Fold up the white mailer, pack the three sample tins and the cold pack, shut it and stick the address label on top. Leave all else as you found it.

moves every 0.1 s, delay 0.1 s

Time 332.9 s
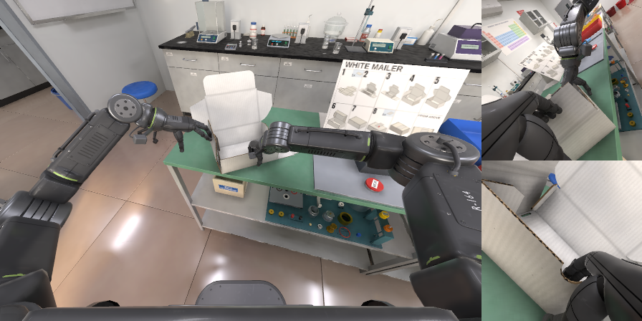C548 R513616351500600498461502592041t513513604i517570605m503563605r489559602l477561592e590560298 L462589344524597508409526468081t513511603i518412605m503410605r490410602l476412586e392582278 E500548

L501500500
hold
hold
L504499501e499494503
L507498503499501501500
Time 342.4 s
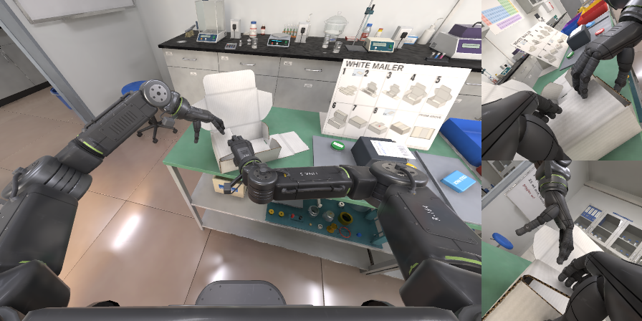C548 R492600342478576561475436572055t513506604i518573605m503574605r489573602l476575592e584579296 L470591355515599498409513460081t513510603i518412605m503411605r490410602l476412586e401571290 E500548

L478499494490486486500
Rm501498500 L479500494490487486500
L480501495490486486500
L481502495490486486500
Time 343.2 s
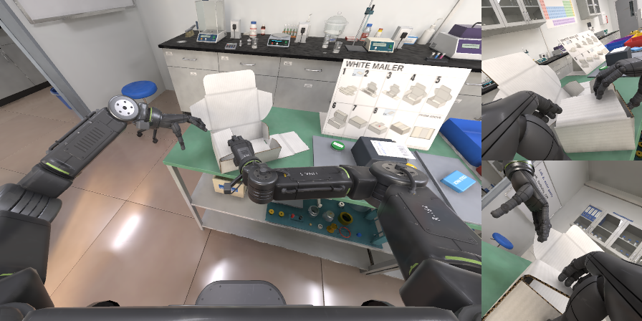C548 R493600342478577561475436572055t513505605i518573605m504574605r489573602l476575592e584579296 L458591352549586487434527430081t513510603i518412605m503411605r490410602l476412586e390577277 E500548

L489507501490486487500e492505485
Rt500500499 L489509501491486487500
L490511501491486487500
Rt500501499 L490512502491487486500
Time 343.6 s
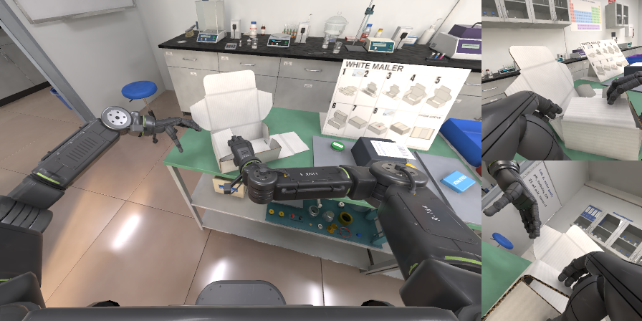C548 R493600342478577561475436572055t513505605i518573605m504574605r489573602l476575592e584579296 L454593352565575487452527416081t513510603i518412605m503411605r490410602l476412586e386580271 E500548

Rm499497499 L491512503490486486500
L492513503490486486500
L494513503490486486500
L495513504491486486500
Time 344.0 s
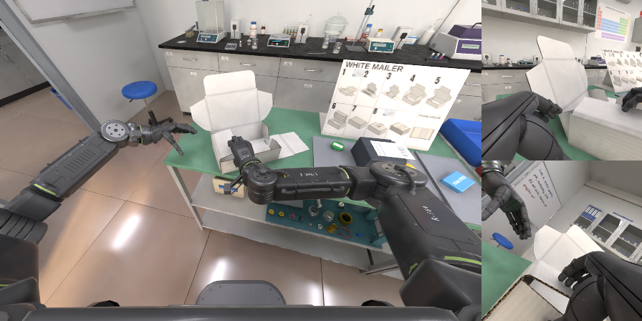C548 R493600342478577561475436572055t513505604i518573605m503573605r489573602l476575592e584579296 L451597353577563490468524408081t513510603i518412605m503411605r490410602l476412586e385582267 E500548

L496513504491486486500
Rt500501501m500497500 L498513504490487487500
L502513505490487487500
L506512507490487487500
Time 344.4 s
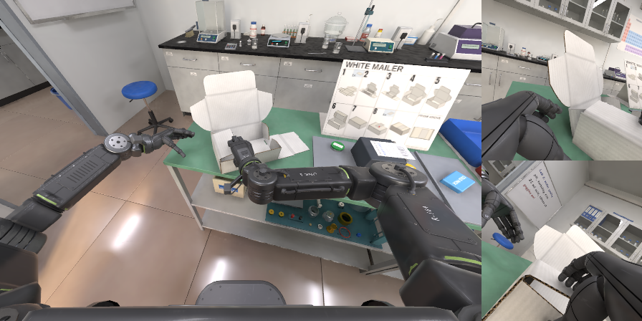C548 R492600342478577561475436572055t512505604i518573605m503573605r489573602l476575592e584579296 L450601355587549497487517402081t513510603i518412605m503411605r490410602l476412586e385586264 E500548

L510512509491486486500
L514512510491486487500
Rm501496500 L521512512492488489500e509506510
L528511515494491491500
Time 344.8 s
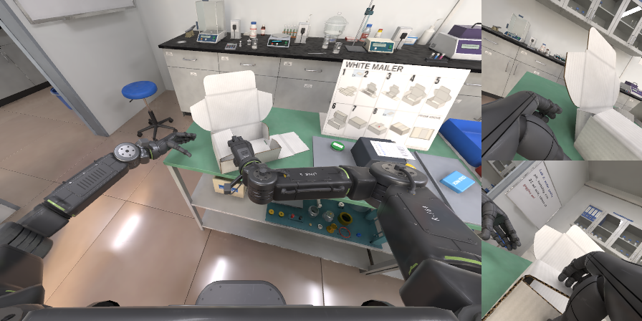C548 R493600342478577561475436572055t512505605i518573605m503573605r489573602l476575592e584579296 L453605359594533507506505400081t513510603i518412605m503411605r490410602l476412586e387589264 E500548

L534508516
Rt501501499 L537505515
L533501509
Rm500497500 L527500502500499500500e505490517
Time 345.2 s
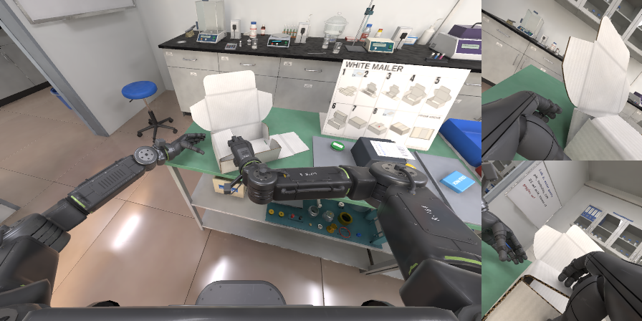C548 R493600342478577561475436572055t513506605i518573605m504573605r489573602l476575592e584579296 L464608365595528511512500401081t513510603i518412605m503411605r490410602l476412586e392591271 E500548

Rt500501500m500497501 L517499498
R500500499m499497501
hold
hold
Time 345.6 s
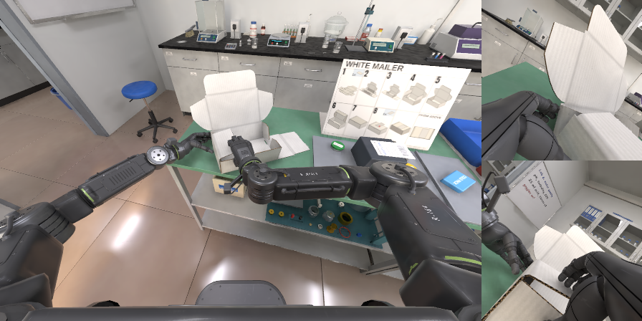C548 R492600342478576561475436572054t513506604i518573605m503572606r489573602l476575592e584579296 L469608365595527512513500401081t513510603i518411604m503411605r490410602l476412586e392587273 E500548

Rm500498500
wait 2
L502499499
Rm500499499 L503499499500501500500
L505499499
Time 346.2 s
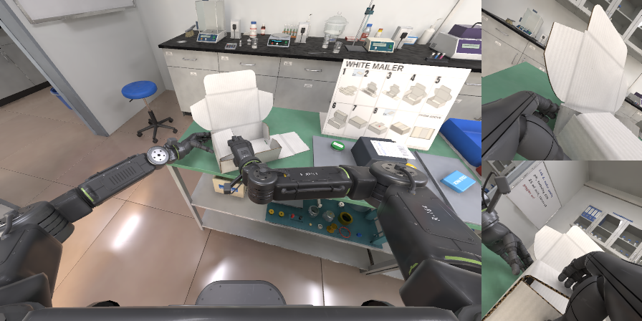C548 R492600342478576561475435572054t513506604i518573605m503572606r489573602l476575592e584579296 L470608365595528512513500401081t513510603i518411604m503411605r490410602l476412586e392587273 E500548

L507499498500502500500
L508499497
Rt500501501 L509499497
L508499496500501500500
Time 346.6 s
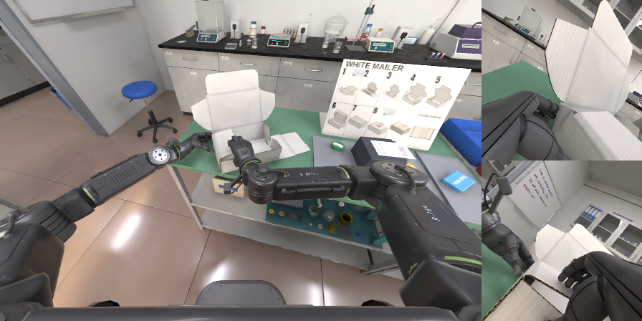C548 R492600342478577561475436572054t513506604i518573605m503572605r489573602l476575592e584579296 L471608364596528511511500401081t513510603i518411604m503411605r490410602l476412586e393587274 E500548

Rm501499500 L508499495
L507499494
Rt500502500 L506499493
L505499492
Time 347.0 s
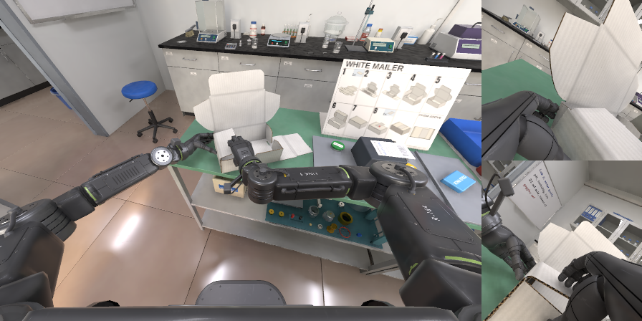C548 R492600342478577561475436572055t512505605i518573605m504572605r489573602l476575592e584579296 L474607363596527510511500401081t512510603i518411604m503411605r490410602l476412586e392586275 E500548

L504500492
L504500492t501501500i499499499
Rt501502499 L504499492
Rm499500501 L503500493t502501499
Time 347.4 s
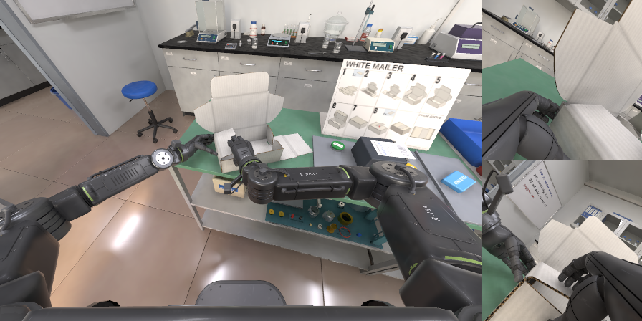C548 R492600342478577561475436572054t512505605i518573605m504572605r489573602l476575592e584579296 L474607361596527510510500401081t512510603i518411604m503411605r490410602l476412586e391585274 E500548

L503500494
Rt502503500 Li500498499
Lt502502500
Lt502501500
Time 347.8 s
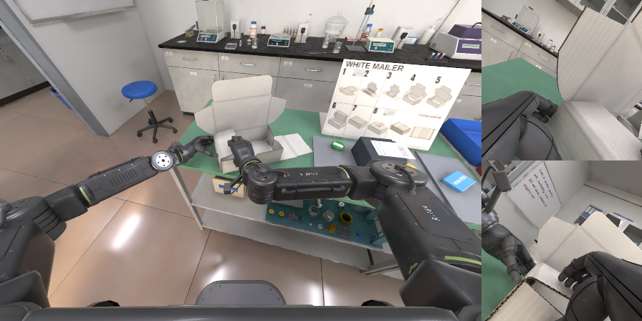C548 R492600342478577561475436572056t512505604i518573605m503573606r489573602l476575592e584579296 L475608360596527510510500401081t512510603i517412604m503411605r490410602l476412586e390583274 E500548

Lt502501500
Li501498499
Rt502504501
hold
Rm500499499 Lt502500500i500497499
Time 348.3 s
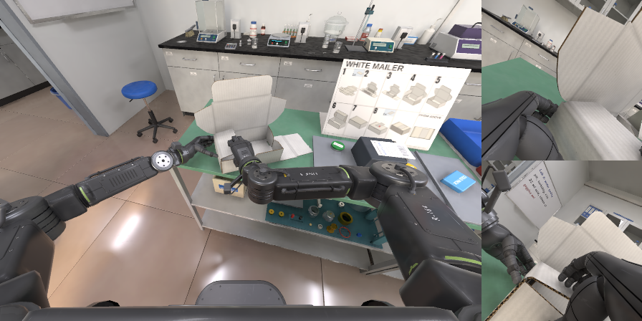C548 R493600342478577560475436572055t512505604i518573605m503573606r489573602l476575592e584579296 L475608359596527510510500401081t513511603i518411604m503411605r490410602l476412586e390583274 E500548

Lt502499500
Rt502504500 Lt501499501
Lt501499501
Lt502498501i500501500
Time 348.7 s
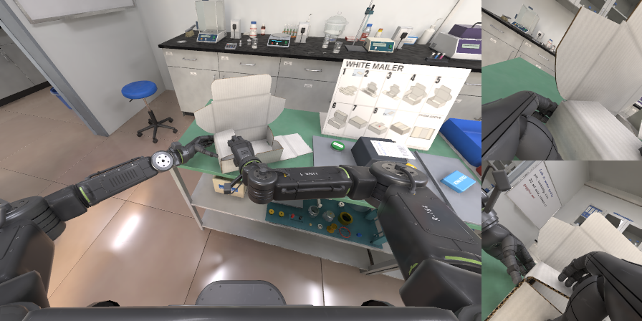C548 R493600342478577560475436572055t513506605i518573605m503573605r489573602l476575592e584579296 L475608359596527510510500401081t513510603i518408603m503411605r490410602l476412586e390583274 E500548

hold
Li500502500
R501502500499501499500 Li500501501
R501504500497502499500
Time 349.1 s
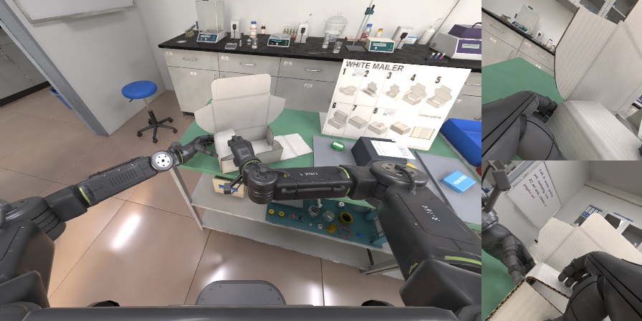C548 R493600342479577560475436573054t513506605i518573605m503573605r489573602l476575592e584579296 L475608359596528510510500400081t513509604i518410603m503411605r490410602l476412586e390583274 E500548

R501505501496502498500 Li500502501
R501506501495502498500
R501507501494502498500m500499501
R501507502493502498500t501501500 Li500502501
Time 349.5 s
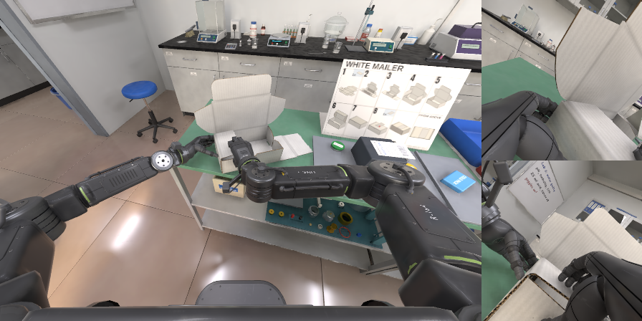C548 R493602342482580557475441576053t514508605i518573605m503573605r489573602l476575592e583579297 L475608359596528510510500401081t513509604i518410604m503411605r490410602l476412586e390583274 E500548

R501507502492502498500t500501500
R501507502491501498500e496493504
R501507502490501499500t499500500
R501507502490501500500t499499500 Li500503501
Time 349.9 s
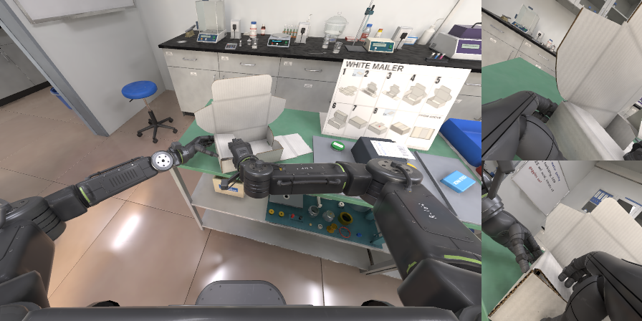C548 R493605343485586549475449582053t514508604i518573605m503572606r489573602l476575592e582578298 L475608359596527510510500401081t513509604i518410604m503411605r490410602l476412586e390583274 E500548

R500506502489501501500
R499506502489501501500t499499500
R498506501489501502500t499499500m500501499
R498506500489501502500
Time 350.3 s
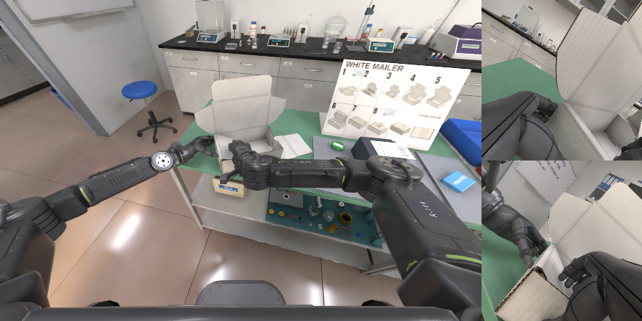C548 R492607343484591538477459588054t513507605i518574605m503572606r489573602l476575592e581577298 L475608359596528510510500401081t513509604i518411604m503411605r490410602l476412586e390583274 E500548

R497506501489501503500t500499500 Lt501498500
R497506501490500503500
R496506500491499503500i500498501
R496505499492499503500
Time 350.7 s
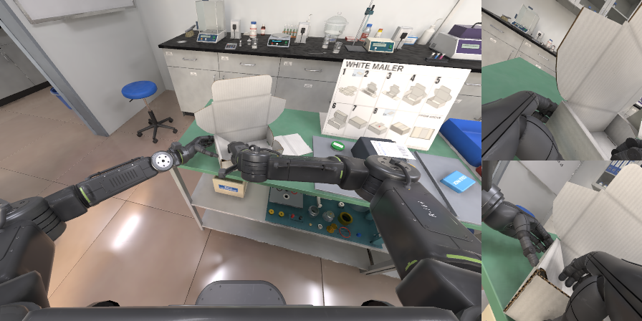C548 R491609343481594527478469593055t513506605i517574605m503573605r489573602l476575592e580577299 L475608359596528510510500401081t513509603i518411604m503411605r490410602l476412586e390583274 E500548

R496505498493499503500 Lt502498500
R497504498495499503500i501497500
R498503498 Li500502500
R499502499498500502500
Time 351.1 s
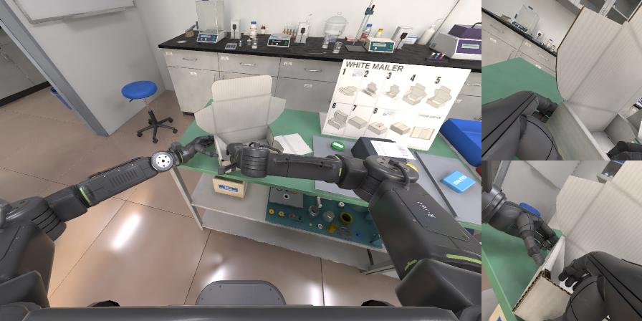C548 R490611343478595521478474594055t513506605i517574606m503573605r489573602l476575592e580578298 L475608359596528510510500401081t513509603i518411604m503411605r490410602l476412586e390583274 E500548

hold
R500500499 Lt501498500i500502500
Ri501497500 L501499500i500504501
Li500506502
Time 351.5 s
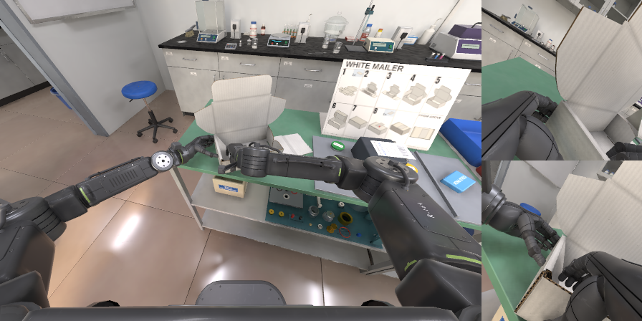C548 R489611343477595520479475595055t513506605i517573606m503573605r489573602l476575592e580578298 L475608359596528509510500400081t513509603i518412604m503411605r490410602l476412586e390583274 E500548

Li500507502
Li500508502
Li500507502
Li500508502
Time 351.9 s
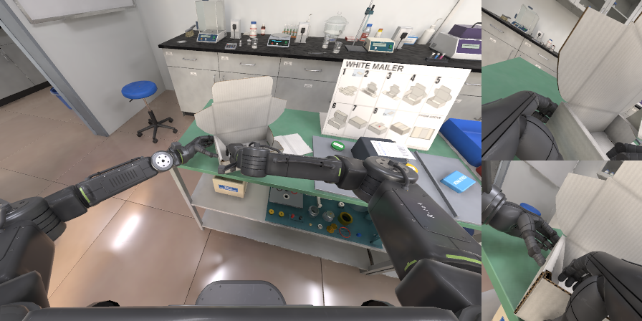C548 R489611343477595520479475595054t513506605i518572605m503573605r489573602l476575592e580578298 L475608359596528510510500400081t513509602i518416605m503411605r490410602l476412586e390583274 E500548

hold
Lt502498500
Li500506501
hold
Ri501500500
Ri501501499
hold
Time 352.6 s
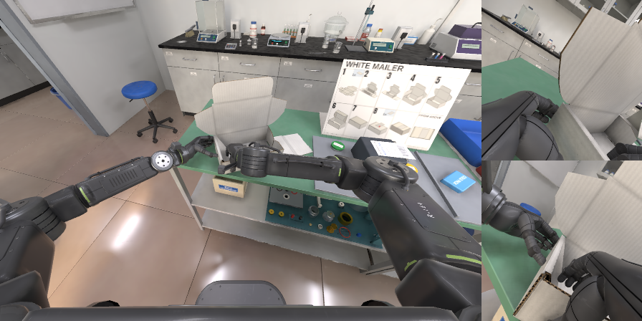C548 R489611343477595520479475595055t513505604i518572605m503573605r489573602l476575592e580578298 L475608359596528510510500401081t513509602i518419606m503411605r490410602l476412586e390583274 E500548

Ri501502500
Lt501498501
hold
Ri500502500 Li499505501
Rt500501500
hold
Lt501498500i500504501
hold
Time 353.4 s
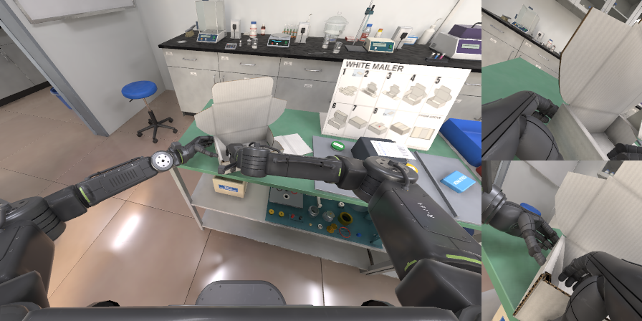C548 R489611343477595520479475595055t513505604i517573605m503573605r489573602l476575592e580578298 L475608359596527510510500401081t513509602i517419606m503411605r490410602l476412586e390583274 E500548

Ri501501501
Li500503500
Rt500502500
Li500502500
hold
Li500503501
hold
Ri501500499
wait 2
Ri501499500 Li500503500
Li500502500
hold
R500500499500499500500
